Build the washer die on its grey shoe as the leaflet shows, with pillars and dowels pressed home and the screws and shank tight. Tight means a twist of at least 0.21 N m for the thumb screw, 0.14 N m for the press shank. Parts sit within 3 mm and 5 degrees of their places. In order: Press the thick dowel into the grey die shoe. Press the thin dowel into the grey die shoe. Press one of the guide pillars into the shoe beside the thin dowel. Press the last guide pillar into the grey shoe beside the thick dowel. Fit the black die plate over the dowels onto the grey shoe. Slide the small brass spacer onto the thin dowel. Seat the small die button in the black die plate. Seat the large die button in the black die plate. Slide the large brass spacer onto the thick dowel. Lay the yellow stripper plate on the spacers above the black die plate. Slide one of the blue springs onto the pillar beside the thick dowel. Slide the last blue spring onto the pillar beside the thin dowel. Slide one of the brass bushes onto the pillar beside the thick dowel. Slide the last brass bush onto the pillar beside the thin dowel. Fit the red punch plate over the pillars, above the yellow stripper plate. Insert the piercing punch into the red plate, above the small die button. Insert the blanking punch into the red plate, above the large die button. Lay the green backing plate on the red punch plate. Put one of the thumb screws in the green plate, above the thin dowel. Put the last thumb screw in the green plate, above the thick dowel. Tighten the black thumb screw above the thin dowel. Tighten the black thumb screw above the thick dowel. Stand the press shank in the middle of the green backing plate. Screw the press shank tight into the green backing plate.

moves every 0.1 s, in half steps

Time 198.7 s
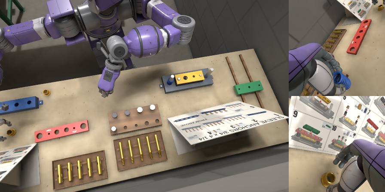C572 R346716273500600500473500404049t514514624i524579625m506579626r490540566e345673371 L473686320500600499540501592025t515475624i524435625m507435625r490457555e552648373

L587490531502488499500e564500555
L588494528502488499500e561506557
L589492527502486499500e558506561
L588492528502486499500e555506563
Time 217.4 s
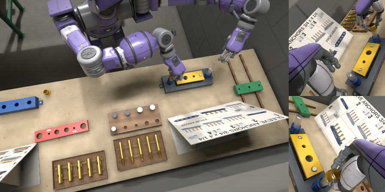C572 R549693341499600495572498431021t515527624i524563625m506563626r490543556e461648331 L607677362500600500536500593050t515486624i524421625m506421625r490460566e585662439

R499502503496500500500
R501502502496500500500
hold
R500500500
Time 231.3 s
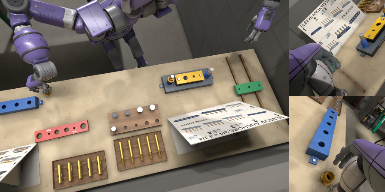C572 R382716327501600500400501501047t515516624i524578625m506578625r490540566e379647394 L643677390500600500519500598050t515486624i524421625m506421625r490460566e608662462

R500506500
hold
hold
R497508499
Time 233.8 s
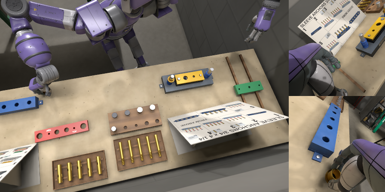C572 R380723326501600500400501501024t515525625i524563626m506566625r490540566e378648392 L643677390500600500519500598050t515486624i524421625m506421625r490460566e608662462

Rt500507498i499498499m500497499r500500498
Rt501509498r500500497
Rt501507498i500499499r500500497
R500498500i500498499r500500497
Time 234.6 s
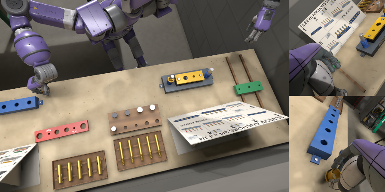C572 R380718326501600500400501501022t515528624i524564625m507565625r490540559e379648393 L643677390500600500519500598050t515486624i524421625m506421625r490460566e608662462

R501444491t500508498i499496499m500495498r500501498e502494506
R502432489t500509498i500495499r500501498e503488503
R509424486500498500500r500501498e504488499
R518428485500494500500t501510498e505490492
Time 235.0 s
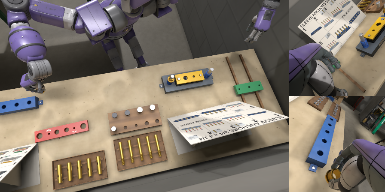C572 R381706324501600500400501500021t515528624i524563626m507565625r490542557e379646394 L643677390500600500519500598050t515486624i524421625m506421625r490460566e608662462

R530444478500486500500m499495498r500501499
R542460471500480500500r500501499
R555478464500474500500
R562488461500468500500e504492460
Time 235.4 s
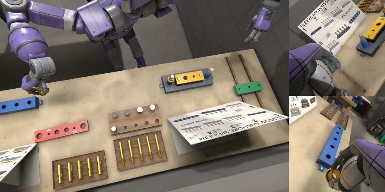C572 R389697318500600500401500487021t515528624i524563626m506565625r490543556e380645389 L643677390500600500519500598050t515486624i524421625m506421625r490460566e608662462

R564494460500466500500e508484460
R564494460500466500500
R564492460500466500500
R562490461499466498500
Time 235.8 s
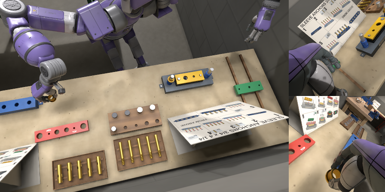C572 R404696309500600500408500461021t515528624i524563626m506565625r490543556e381643380 L643677390500600500519500598050t515486624i524421625m506421625r490460566e609663462

R563492458499466498500
R562492456500466500500
R562492456500466500500e504522445
R561492457499466498500e507526446
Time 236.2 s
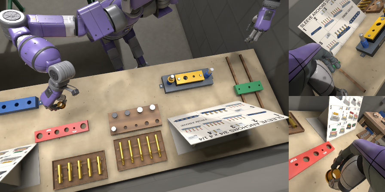C572 R417694300500600501420500440021t515528624i524563626m506565625r490543556e382646369 L643677390500600500519500598050t515486624i524421625m506421625r490460566e608662462

R563492458499466498500e509528445
R565494462500466500500e512528444
R568494465498466501500e514532443
R568494471497468499500
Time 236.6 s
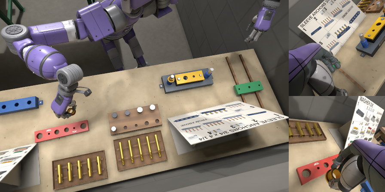C572 R430693293500600500437500423021t515528624i524563626m506565625r490543556e384652357 L643677390500600500519500598050t515486624i524421625m506421625r490460566e608662462

R570492475499468498500
R574494480500468500500
R576492485500468500500
R578490491500468500500
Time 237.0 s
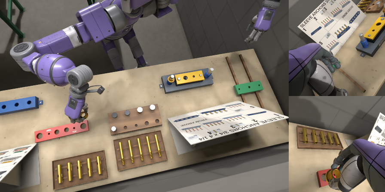C572 R444691289500600500453500412021t515528624i524563626m506565625r490543556e390662344 L643677390500600500519500598050t515486624i524421625m506421625r490460566e608662462

R580490497499468498500i498495498
R582494500499468498500e558562434
R584494506500470500500e556530446
R586492512500470500500e555510453
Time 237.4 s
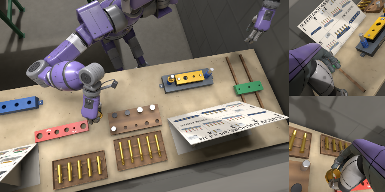C572 R463689289500600500477500403021t515528624i523563625m506565625r490543556e401675330 L643677390500600500519500598050t515486624i524421625m506421625r490460566e609663462

R588494517500470500500e552500458
R593498519500470500500e556500457
R594496521500470500500e561496459
R593494524499470498500e559488464
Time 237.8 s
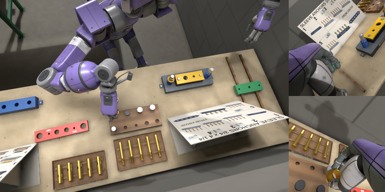C572 R482688293500600500498500400021t515528624i523563625m506565625r490543556e413675322 L643677390500600500519500598050t515486624i524421625m506421625r490460566e609663462

R594492526499470498500e555474470
R589492525500472500500e552466473
R590490523502472499500e551458478
R592494520502470499500e557466480
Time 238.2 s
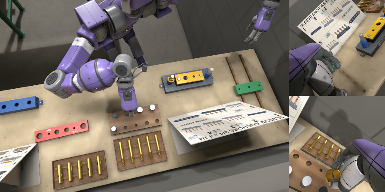C572 R501687299499600500519501402021t515528624i523563625m506565625r490543556e425668316 L643677390500600500519500598050t515486624i524421625m506421625r490460566e609663462

R588492522499472498500e554468483
R585494525499472498500e554472485
R586494529499472498500e561480487
R588492532499472498500
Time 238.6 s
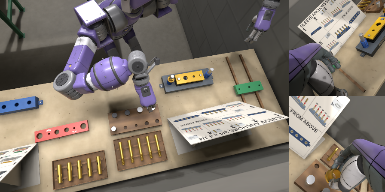C572 R518686304499600500538500407021t515528624i523563625m506565625r490543556e437662312 L643677390500600500519500598050t515486624i524421625m506421625r490460566e608662462

R588494534499474498500
R588496534502476499500m500496499
R587496537500476500500
R582498541499476498500
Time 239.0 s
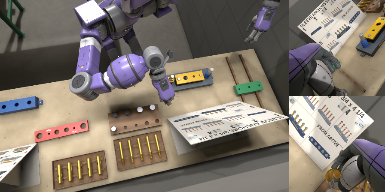C572 R537685311499600500554500416021t515528624i523563625m506565625r490543556e453661311 L644677390500600500519500598050t515486624i524421625m506421625r490460566e608662462

R578500547499476498500
R577502549499478498500
R580502550500478500500
R580500550500480500500
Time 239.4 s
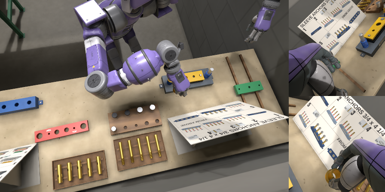C572 R551685320499600500565500424021t515528624i523563625m506565625r490543556e467660312 L643677390500600500519500598050t515486624i524421625m506421625r490460566e608662462

R580500552500480500500
R580500552499480498500
R578498551501480497500
R580498552501480497500
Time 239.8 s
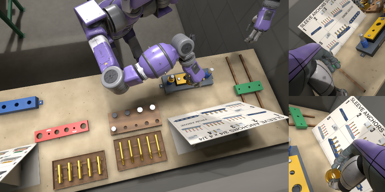C572 R569685332499600500576500435021t515528624i523563625m506565625r490543556e483659317 L643677390500600500519500598050t515486624i524421625m506421625r490460566e608662462

R578500551499480498500
R578504551499480498500
R579504553499480498500t500509498i500495499
R578504551500480500500
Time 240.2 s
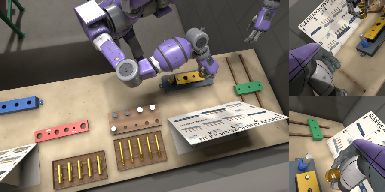C572 R584686341500600500584500445021t515528624i523563625m506565625r490543556e496658324 L643677390500600500519500598050t515486624i524421625m506421625r490460566e608662462

R578502551500480500500
R573500549499482498500e551478549
R561502541499484498500e536470542
R542506526499488498500e522474530
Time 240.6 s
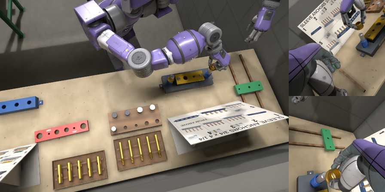C572 R600686352499600499591501458021t514528624i524563625m506565625r490543556e508654334 L644677390500600500519500598050t515486624i524421625m506421625r490460566e608662462

R525510514e511484517
R511512506501498497500e502490506
R505518502e497496499
R503520501e497496499
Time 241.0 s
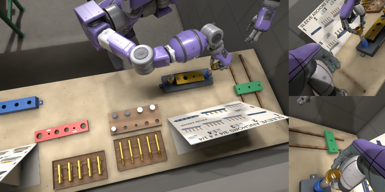C572 R602689353500600500592500460021t514528624i524563625m506565625r490543556e509652337 L643677390500600500519500598050t515486624i524421625m506421625r490460566e608662462

R500522500
R500520500
hold
hold
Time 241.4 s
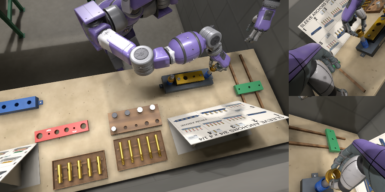C572 R602693353500600500592500460021t514528624i524563625m506565625r490543556e509653336 L643677390500600500519500598050t515486624i524421625m506421625r490460566e609663462

hold
R498500501498500501500t502509498
R497502499
R497502499499500503500
R499500498499500503500
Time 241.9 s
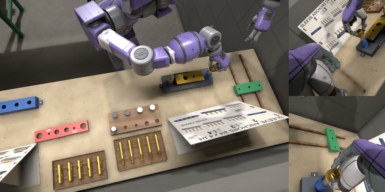C572 R602693353499600499591500460021t515528624i524563625m506565625r490543556e509653336 L643677390500600500519500598050t515486624i524421625m506421625r490460566e609663462

R500500500
R500500500496500501500
R497500499
R497500499499500503500
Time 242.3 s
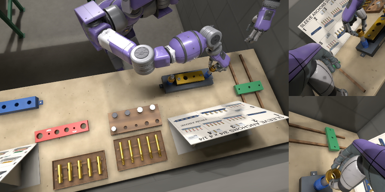C572 R602693353498600497591500460021t515528624i524563625m506565625r490543556e509652337 L643677390500600500519500598050t515486624i524421625m506421625r490460566e609663462

R499500498499500503500
hold
R500498500498500501500
R498498501498500501500
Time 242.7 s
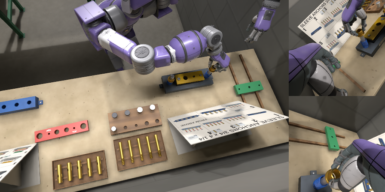C572 R602693353497600496591501460021t515528624i524563625m506565625r490543556e510652337 L643677390500600500519500598050t515486624i524421625m506421625r490460566e609663462

R498500501497500503500
hold
hold
hold
R499498498499500498500
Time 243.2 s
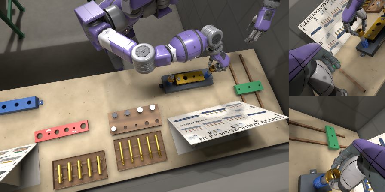C572 R601693353496600495591502460021t515528624i524563625m506565625r490543556e510652338 L643677390500600500519500598050t515486624i524421625m506421625r490460566e609663462

hold
R500500500499500498500
R500500500499500498500
R500500500499500496500
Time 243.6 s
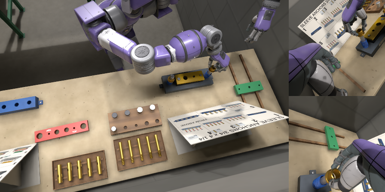C572 R601693353497600495592501460021t515528624i524563625m506565625r490543556e510651337 L643677390500600500519500598050t515486624i524421625m506421625r490460566e609663462

hold
R500500500501500497500
R500500500501500497500
hold
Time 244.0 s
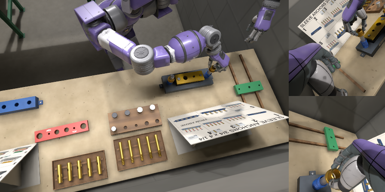C572 R601693353499600495591499460021t515528624i524563625m506565625r490543556e509652337 L643677390500600500519500598050t515486624i524421625m506421625r490460566e609663462

R500500500
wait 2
R500502500
R501504502
R501508502
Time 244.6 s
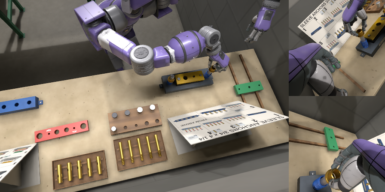C572 R602694353499600495591498460021t515528624i524563625m506565625r490543556e509652337 L643677390500600500519500598050t515486624i524421625m506421625r490460566e609663462

R500510500
R499510498
R499510498
R500510500
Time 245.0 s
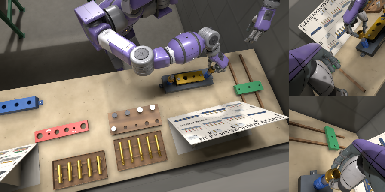C572 R601696353499600495591498460021t515528624i524563625m506565625r490543556e509653336 L643677390500600500519500598050t515486624i524421625m506421625r490460566e609663462

R500510500
hold
hold
hold
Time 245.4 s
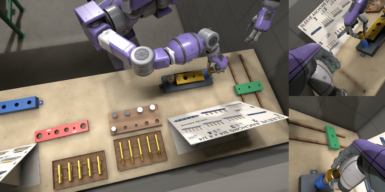C572 R602697353499600495591498460021t515528624i524563625m506565625r490543556e509654336 L643677390500600500519500598050t515486624i524421625m506421625r490460566e609663462

R499506498
R499512498
R499518498
R500518500
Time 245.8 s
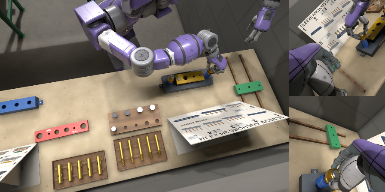C572 R601699353499600495591498460021t515528624i524563625m506564625r490543556e509655336 L643677390500600500519500598050t515486624i524421625m506421625r490460566e609663462

R500518500
R500518500
R500518500
R500516500
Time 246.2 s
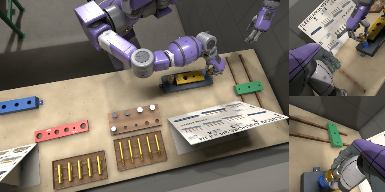C572 R602703353499600495591498460021t515528624i524563625m506564625r490543556e509656335 L643677390500600500519500598050t515486624i524421625m506421625r490460566e609663462

hold
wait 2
R498502501t500505499i499497499m500498500
R496500501t500501500i500500501m500500501
Rt500499500i500501500m500501500
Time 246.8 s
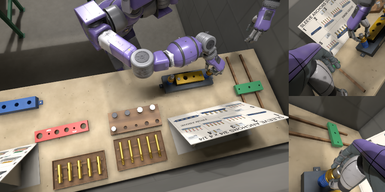C572 R601703353499600494591498460022t515528625i524565626m506566626r490543556e509657335 L643677390500600500519500598050t515486624i524421625m506421625r490460566e609663462

Rt500498500i500501499m500501499
R498500501t500497500i500501499m500502499
Rt500497500i500502500m500503500
Rt500492500i500510500m500509500r500499504
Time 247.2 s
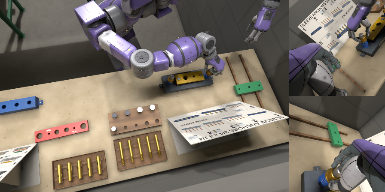C572 R601703353499600495591498460028t515524625i524567626m506569625r490543556e509657335 L643677390500600500519500598050t515486624i524421625m506421625r490460566e609663462

Ri499512500r500498506
Ri499507500r500497507
Ri500501500r500499505
Rr500500504
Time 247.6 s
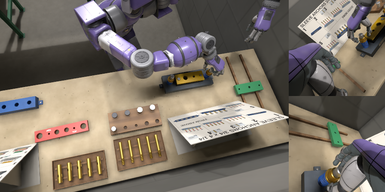C572 R601703353499600495591498460042t515519625i524576625m506576625r490540563e509657335 L643677390500600500519500598050t515486624i524421625m506421625r490460566e609663462

Ri500499500
hold
Rr500500501
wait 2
R500486500
R500470500
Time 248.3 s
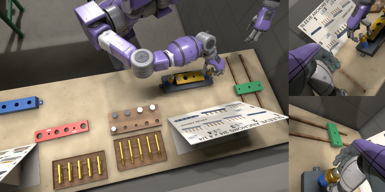C572 R601703353499600495591498460042t515518625i524575625m506576625r490540566e509656335 L643677390500600500519500598050t515486624i524421625m506421625r490460566e609663462

R500450500
R500440500
R495434498
R484438491500502500500t500498500i500502500m500502500
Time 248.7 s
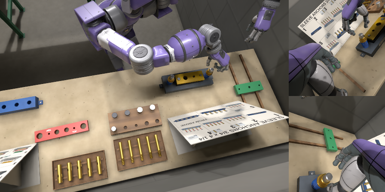C572 R600689353499600495591498460042t515518625i524575625m506576625r490540566e508650336 L644677390500600500519500598050t515486624i524421625m506421625r490460566e609663462

R464458480500508500500
R443478469500512500500t500498500i500502500
R428492459502516499500t500497500i500503500m500502500
R420496454502518499500i500502500
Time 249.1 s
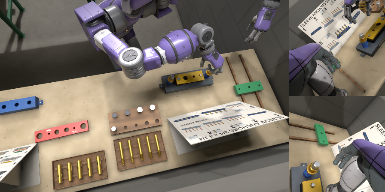C572 R588685346500600495587498451048t515515625i524579625m506579625r490540566e499647330 L643677390500600500519500598050t515486624i524421625m506421625r490460566e609663462

R417500453503518501500t500496500i500504500m500504500
R415502454503518501500t500498500i500502500m500502500
R415502454503518501500t500496500i500504500m500504500
R418502455503518501500t500498500i500502500m500502500
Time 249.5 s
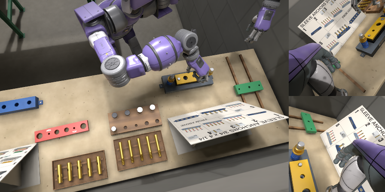C572 R571685336500600496580498440056t515511625i524582626m506582625r490540566e484646321 L643677390500600500519500598050t515486624i524421625m506421625r490460566e609663462

R420502454503518501500t500495500i500504500m500505500
R419504452503518501500t500498500i500502500m500502500
R417502451501518502500t500495500i500505500m500504500
R417500453501516502500t501497500i500503500
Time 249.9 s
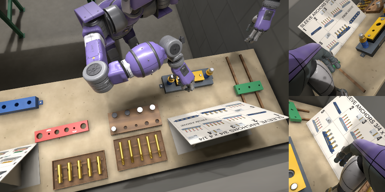C572 R556686328499600498573499432062t514508625i524586626m506586625r490540566e469647315 L643677390500600500519500598050t515486624i524421625m506421625r490460566e609663462

R418500455503516501500t501495500i500505500m500505500
R416500455503518501500t500497500i500502500m500503500
R416502455501518502500t500496500i500504500m500504500
R417502457500516500500t500497500e418508500
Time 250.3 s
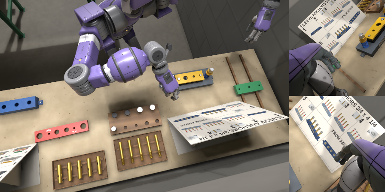C572 R536686317499600499563499422073t515503625i524591626m506591625r490540566e452650313 L643677390500600500519500598050t515486624i524421625m506421625r490460566e609663462

R415504458500516500500t500496500i500504500m500504500e416510505
R416504460501514502500e417512509
R415506462503514501500e417518513
R416504462502514499500
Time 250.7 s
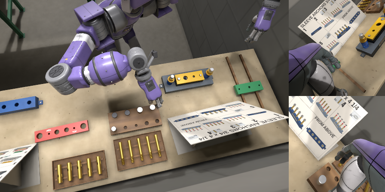C572 R519687309500600500555500416079t515499625i524594626m506594625r490540566e434652315 L643677390500600499519501598050t515486624i524421625m506421625r490460566e608662462

R415508462500514500500
R415508462501514502500
R411510464501514502500
R409512465501514502500
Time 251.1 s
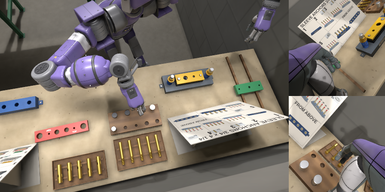C572 R501688301500600500546500411080t515499625i524594626m506594625r490540566e418658320 L644677390500600500519500598050t515486624i524421625m506421625r490460566e608662462

R410510466500512500500
R413510469500512500500
R410510468500512500500
R410512468499512503500
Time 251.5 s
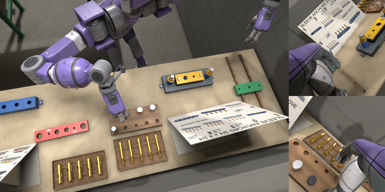C572 R482691295500600500538500408080t515499625i524594626m506594625r490540566e403663329 L643677390500600500519500598050t515486624i524421625m506421625r490460566e608662462

R410514468499512503500
R410516468500512500500
R411514470500512500500
R409514471500510500500
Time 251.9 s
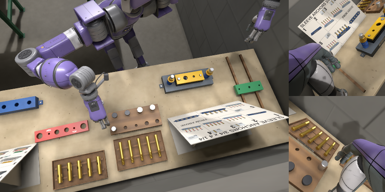C572 R464694289500600500531500405080t515499625i524594626m506594625r490540566e392668341 L643677390500600500519500598050t515486624i524421625m506421625r490460566e608662462

R410516473500510500500e462524551
R409518475500508500500e466528552 Le502506499
R411518477500506500500e472526550
R411516477498504501500
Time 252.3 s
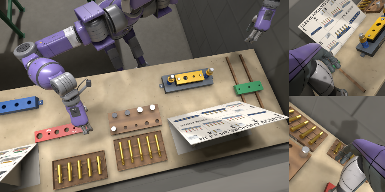C572 R445697283500600500526500403080t515499625i524594626m506594625r490540566e385673351 L643677390500600500519500598050t515486624i524421625m506421625r490460566e609663462

R410520477501504502500
R410520479
R413522480500502500500e487516537
R411524481e488518535
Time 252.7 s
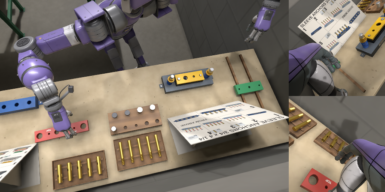C572 R427701279500600500524500403080t515499625i524594626m506594625r490540566e381676360 L643677390500600500519500598050t515486624i524421625m506421625r490460566e609663462

R413522480e490514530 Le499496503
R419522480e493508522
R435524482e496506517
R453532488
